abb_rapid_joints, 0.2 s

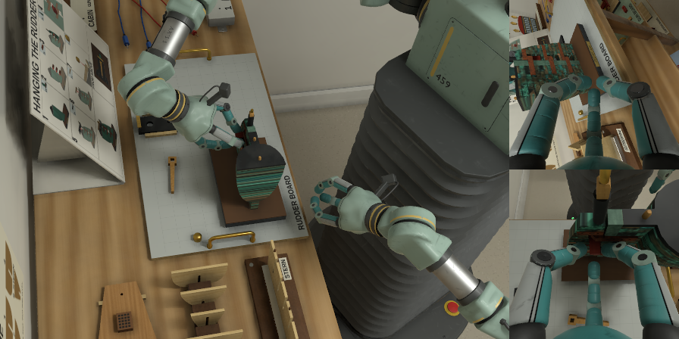R joints 93 40 -117 71 -82 118 127, 429 -258 140, -65 34 -68, 69 64 -34, 22, tips 0 -19 147, 16 10 146, -17 9 147. L joints 39 34 -65 128 -136 59 -161, 346 -61 100, 6 -83 -55, -73 34 -60, 9, tips 0 12 146, 11 -6 147, -11 -6 147. Torso joints 366. Base. Camera 975 382 1215, -41 -42 -81, -80 60 9
T_ROB_R: MoveAbsJ [92.6,40.2,-117.3,71.0,-81.8,118.3,127.0], vmax, fine, tool0;
T_ROB_R: g_MoveTo 22.4;
T_ROB_R: Set_thumb [0.0,-19.4,147.0];
T_ROB_R: Set_index [16.4,10.0,146.4];
T_ROB_R: Set_middle [-16.5,9.3,146.7];
T_ROB_L: MoveAbsJ [38.8,33.9,-65.4,127.5,-136.4,59.0,-160.6], vmax, fine, tool0;
T_ROB_L: g_MoveTo 8.6;
T_ROB_L: Set_thumb [0.0,12.3,146.3];
T_ROB_L: Set_index [10.6,-6.2,146.5];
T_ROB_L: Set_middle [-10.7,-6.2,146.5];
Set_torso [365.7];
Set_base [0.0,0.0,0.0];

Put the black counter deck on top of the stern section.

T_ROB_R: MoveAbsJ [93.1,40.0,-117.4,71.1,-82.4,117.9,127.6], vmax, fine, tool0;
T_ROB_R: Set_thumb [0.0,-19.5,147.0];
T_ROB_R: Set_index [16.4,10.2,146.2];
T_ROB_R: Set_middle [-17.1,9.4,146.6];
T_ROB_L: MoveAbsJ [38.7,33.9,-65.3,127.5,-136.3,58.9,-160.6], vmax, fine, tool0;
T_ROB_L: g_MoveTo 9.0;
T_ROB_L: Set_thumb [0.0,13.0,146.3];
T_ROB_L: Set_index [10.4,-6.5,146.5];
T_ROB_L: Set_middle [-10.4,-6.5,146.5];
Set_base [0.0,0.1,0.0];
